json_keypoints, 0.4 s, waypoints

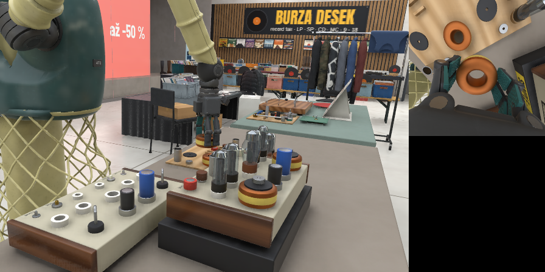R 680 -104 128, 0 0 -100, 59 -81 0, 75. Base. Camera 941 -1129 409, -25 94 -25, 96 27 4
{"arm": {"points": [680.0, -104.3, 248.1, 652.5, -65.5, 128.2, 708.0, -142.2, 128.1]}, "base": [0.0, 0.0, 0.000]}

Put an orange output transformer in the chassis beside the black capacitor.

{"arm": {"points": [659.4, -250.1, 274.1, 633.1, -216.9, 154.1, 685.2, -283.8, 154.2]}, "base": [0.1, 0.0, 0.000]}
